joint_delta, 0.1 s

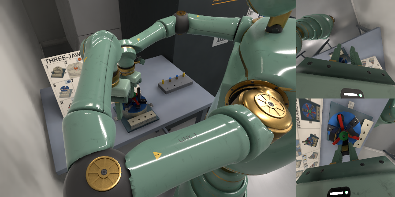R joints 96 2 -100 72 -116 97 135, 494 30 145, 0 0 -100, -100 8 0, 19. L joints 109 59 -90 118 144 -121 27, 400 263 277, -1 0 -100, 96 28 -1, 28. Torso joints 369. Base. Camera 136 562 685, 33 -67 -67, -90 -44 0

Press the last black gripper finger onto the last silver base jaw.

R498501499502499499501481 B500500500
